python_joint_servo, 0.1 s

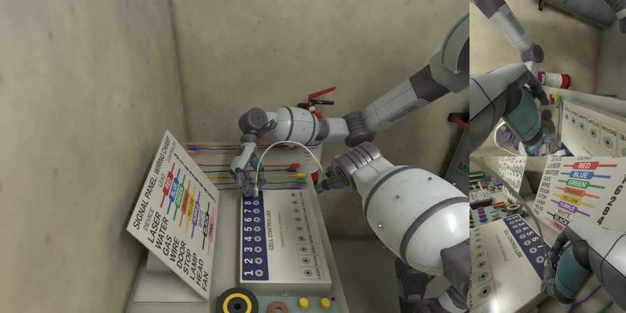R joints 45 24 -21 88 74 -80 -7, 686 -81 52, -37 44 -82, 75 66 2, 4, tips 22 40 133, 27 74 136, 9 56 79. L joints 88 58 -89 129 96 -36 -82, 500 19 169, 50 -40 -77, 63 78 0, 1, tips 24 -43 133, 28 -72 135, 8 -56 78. Torso joints 530. Base. Camera 703 747 761, 5 -83 -56, -100 -4 -3
right.servo_j([0.778, 0.411, -0.360, 1.540, 1.285, -1.393, -0.125])
right.gripper.move(0.004)
right.move_thumb(0.022, 0.040, 0.133)
right.move_index(0.027, 0.074, 0.136)
right.move_middle(0.009, 0.056, 0.079)
left.servo_j([1.535, 1.005, -1.550, 2.260, 1.675, -0.635, -1.435])
left.gripper.move(0.001)
left.move_thumb(0.024, -0.043, 0.133)
left.move_index(0.028, -0.072, 0.135)
left.move_middle(0.008, -0.056, 0.078)
torso.move(0.530)
base.move(0.000, 0.000, 0.000)

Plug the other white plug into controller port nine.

right.servo_j([0.786, 0.415, -0.358, 1.555, 1.289, -1.404, -0.106])
right.gripper.move(0.010)
right.move_thumb(0.022, 0.036, 0.133)
right.move_index(0.026, 0.077, 0.135)
left.servo_j([1.533, 1.005, -1.551, 2.259, 1.675, -0.635, -1.436])
left.move_thumb(0.026, -0.050, 0.130)
left.move_index(0.029, -0.064, 0.131)
